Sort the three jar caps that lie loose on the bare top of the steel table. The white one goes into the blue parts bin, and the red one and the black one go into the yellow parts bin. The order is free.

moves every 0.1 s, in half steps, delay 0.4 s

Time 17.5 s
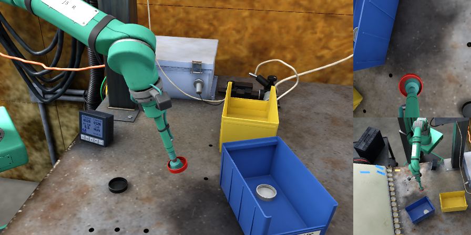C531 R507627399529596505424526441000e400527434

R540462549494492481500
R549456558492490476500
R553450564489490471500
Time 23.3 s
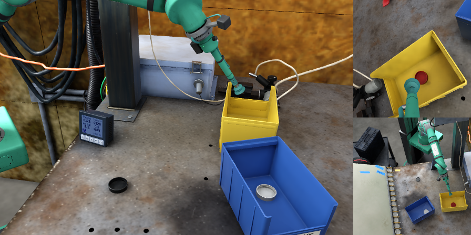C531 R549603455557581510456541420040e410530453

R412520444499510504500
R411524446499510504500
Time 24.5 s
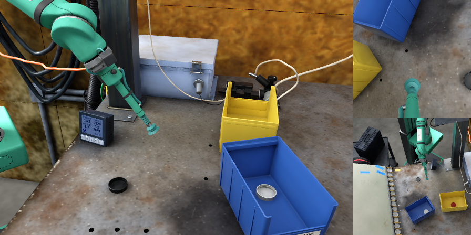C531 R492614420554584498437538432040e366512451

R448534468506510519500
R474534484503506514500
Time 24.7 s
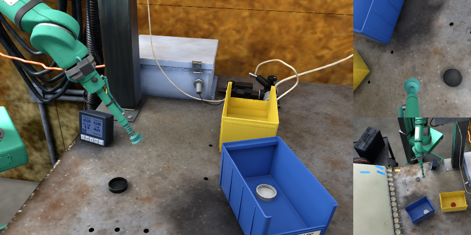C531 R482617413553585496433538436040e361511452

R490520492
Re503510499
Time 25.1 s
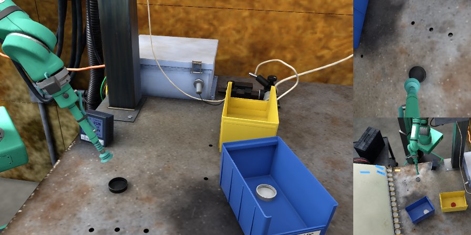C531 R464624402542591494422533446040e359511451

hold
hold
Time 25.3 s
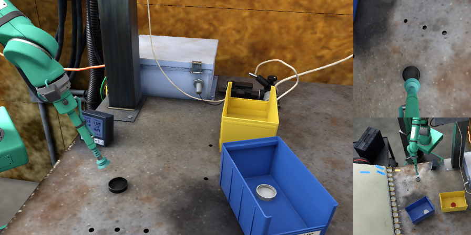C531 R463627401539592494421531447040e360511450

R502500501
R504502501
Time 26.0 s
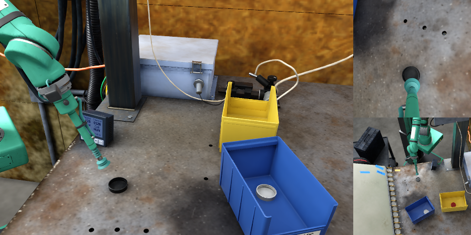C531 R463627401539592494421530447040e360512450

R514520497508500518500
R517524495511498523460
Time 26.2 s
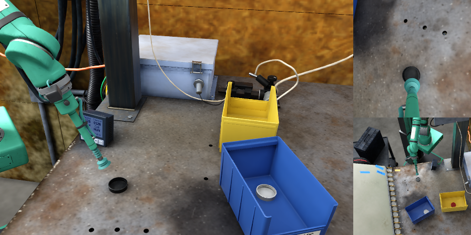C531 R463628401539592494421530447040e361512450

R519526494513498524500
R519526494511498523500
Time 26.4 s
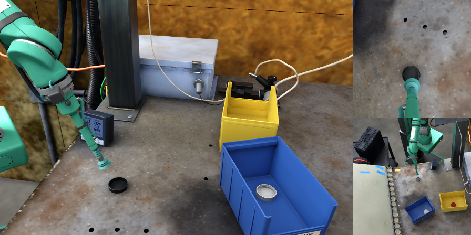C531 R464628401536593496420529447040e362512449

R516526497508498520500
R511528498507498515500
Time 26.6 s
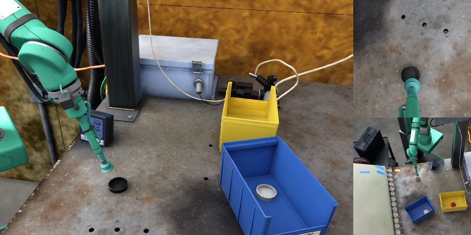C531 R465630401531595498419526448040e367513446

R507528498505500508500
R502528501
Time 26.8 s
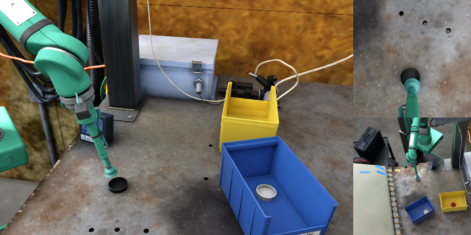C531 R467634400520598504417519448040e376515441

R499526502
R497524501
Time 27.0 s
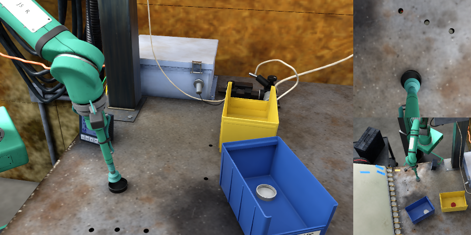C531 R469637400512599507416514448000e383518437

R500516500
R498512499
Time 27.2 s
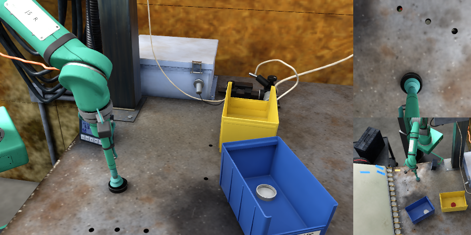C531 R470640399510599509415513448000e387520435

R498496499
R500476500499500497500
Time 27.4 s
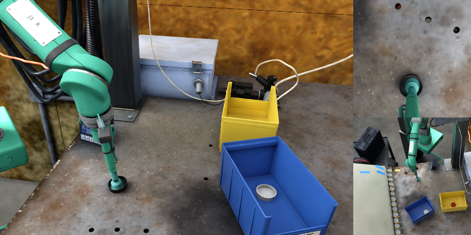C531 R470643399510599509415513448000e388521434

R509448505497498490500
R520432514495496485500
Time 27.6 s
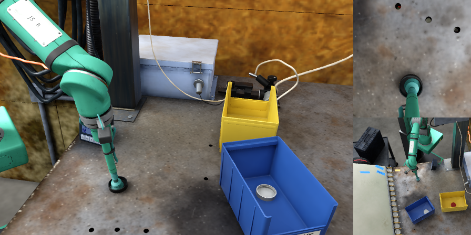C531 R470643400510599508415513448000e389521434

R539440523494492481500
R551456529495490479500
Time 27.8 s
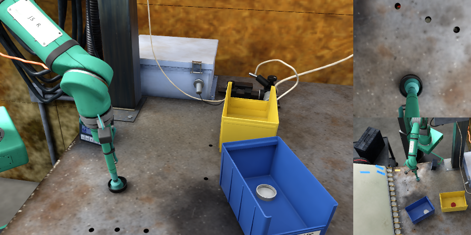C531 R470643400510599508415513448000e388521435

R548472526496492482500
R536482519497494484500
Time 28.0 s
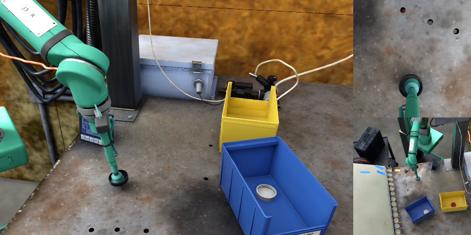C531 R471636400515599507416516448000e385519436

R519490511
R505494504499500496500
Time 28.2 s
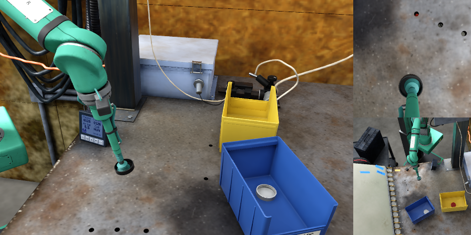C531 R476630403522598505419521444000e382517439

hold
hold
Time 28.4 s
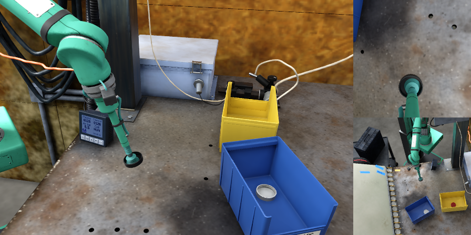C531 R480628405526596504422524443000e381516441

hold
hold
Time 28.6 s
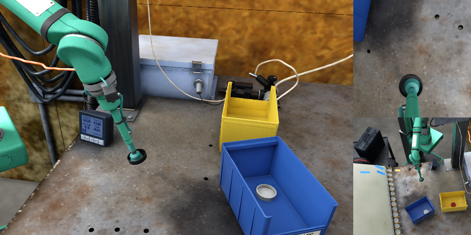C531 R482627407530595504423527442000e380516442

R520492509498496495500
R542482524495492490500
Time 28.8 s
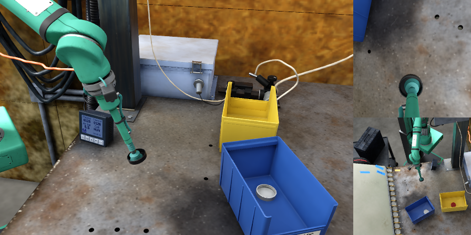C531 R482627407530595504423527442000e379516442

R562474535492490480500
R574468542489490471500
R579464546489490471500
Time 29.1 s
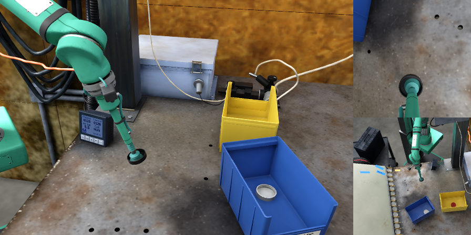C531 R483627407531595504424527442000e379516442

R583462547491490473500
R584464545494490483500
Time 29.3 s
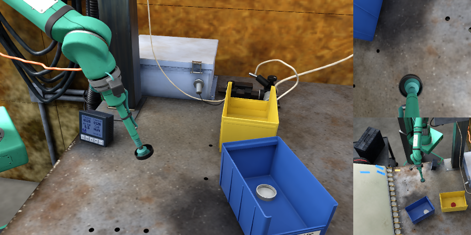C531 R488624410535594503427529438000e380516443

R584464545497488490500
R585464548499488496500
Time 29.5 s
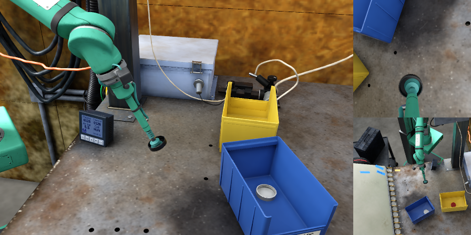C531 R494622414543590501431533435000e379516445

R585464548501490496500
R583464547501490496500
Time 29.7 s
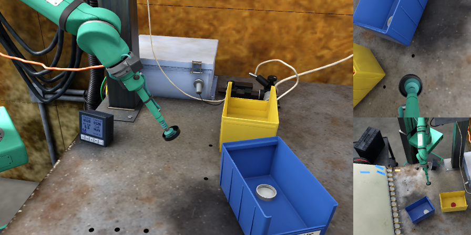C531 R503617419551586499437537432000e380516447

R584466545499490496500
R585468548499490496500
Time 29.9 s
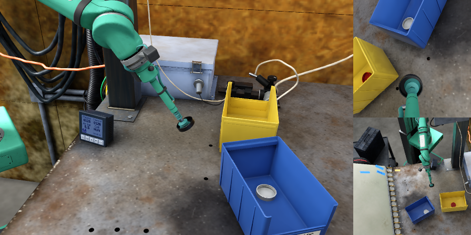C531 R515613425554584501442538428000e384517448

R585476548502490494500
R584490545504490495500
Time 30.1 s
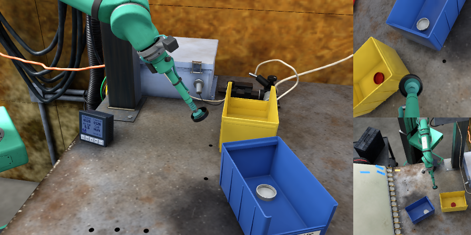C531 R524609431554584503445538426000e390519448

R580502544506490496500
R564508536504492495500
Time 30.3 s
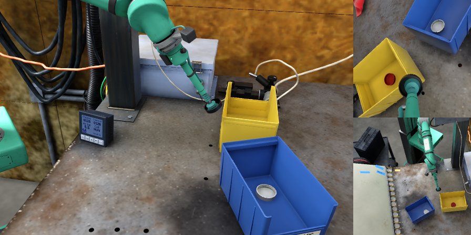C531 R531606435555584504447538424000e397522448

R542506524502496494500
R519502511
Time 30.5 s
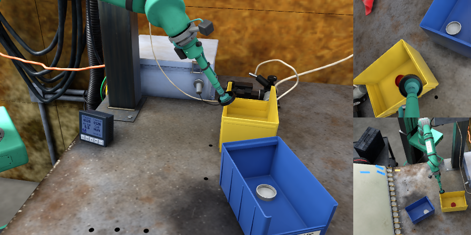C531 R540603440555583506450539423000e404526449

hold
hold
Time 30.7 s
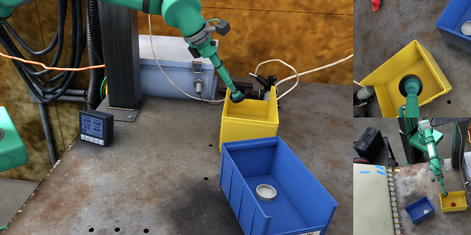C531 R551603446555583511454541421000e412531449

hold
hold
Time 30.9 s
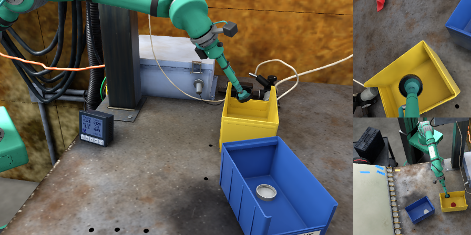C531 R554604448556582511455542421000e416534450

hold
R503500499
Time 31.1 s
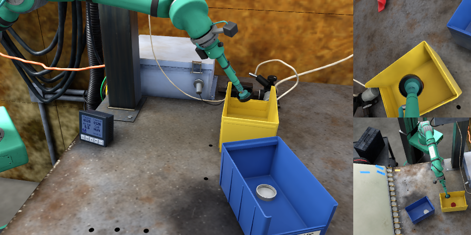C531 R555604448557581512455542421000e416534450

hold
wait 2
R504518499501498503500
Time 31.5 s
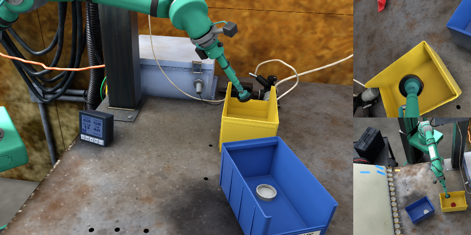C531 R554604448557581512455542421000e416534450

R508540501500498506500
R513562500499500508500
R513574498498500510500
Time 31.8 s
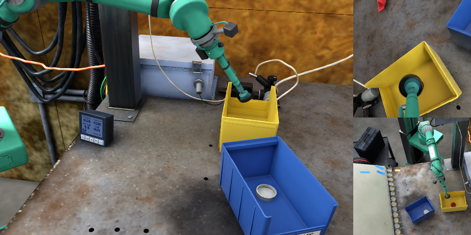C531 R555604448557581512455542421000e416535450

R515586499500500513500
R515586499498500512500
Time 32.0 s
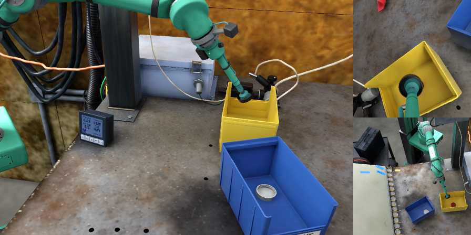C531 R555605448556582512455542421000e417535450

R515578499498500510500
R511564498499500508500
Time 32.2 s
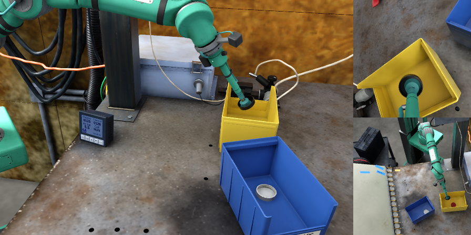C531 R556612448553584512454540421000e420539449

R509548499500500506500
R506534500499500504530
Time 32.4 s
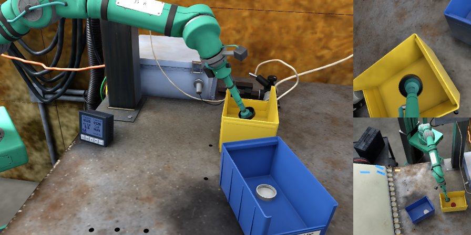C531 R558622448549587512452538421000e425545449

R504522499499500504500
R503512499
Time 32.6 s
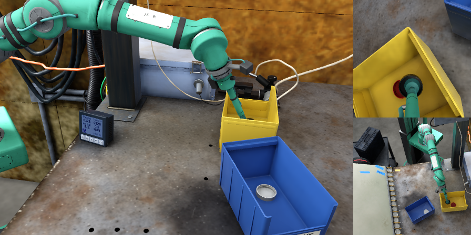C531 R559631448545589511450535421000e430551449

hold
hold
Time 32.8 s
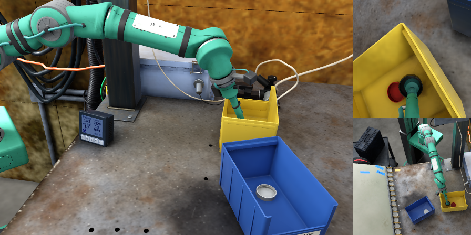C531 R560636448542590511449534421000e433556449

hold
hold
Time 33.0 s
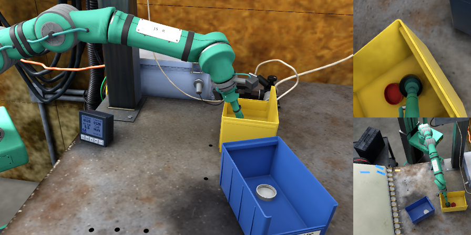C531 R561639448541591510448532421000e435558449

hold
hold
